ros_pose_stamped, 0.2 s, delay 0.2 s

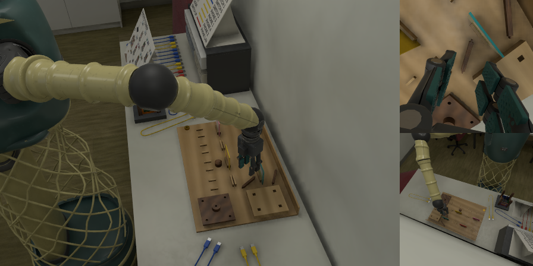R 778 -421 934, 1 -1 -100, 43 -90 1, 40. Base. Camera 367 -1327 2068, 17 70 -70, 96 -29 -5
pose: {position: {x: 0.7781, y: -0.4208, z: 0.9338}, orientation: {x: 0.975, y: 0.221, z: 0.003, w: 0.004}}
gripper: {position: 0.0403}
base: {forward: 0.0000, left: 0.0000, turn_left: 0.000}

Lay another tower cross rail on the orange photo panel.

pose: {position: {x: 0.7773, y: -0.4215, z: 0.9165}, orientation: {x: 0.975, y: 0.221, z: 0.003, w: 0.004}}
gripper: {position: 0.0323}
base: {forward: 0.0001, left: 0.0000, turn_left: 0.000}
